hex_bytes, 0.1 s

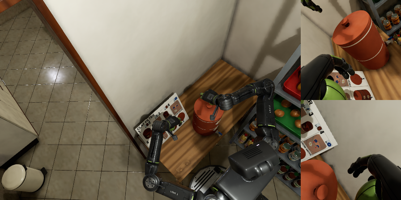R 223 1177 604, 24 92 31, -79 0 61, 65, tips 15 7 124, 24 87 125, 7 87 125, -10 40 66, -21 39 59. L -2 1277 471, 0 100 0, -72 0 -70, 55, tips 15 -12 125, 24 -82 125, 6 -82 125, -10 -40 66, -21 -39 60. Base. Camera 1645, -11 88 47, 99 13 0

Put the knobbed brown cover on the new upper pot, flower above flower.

done
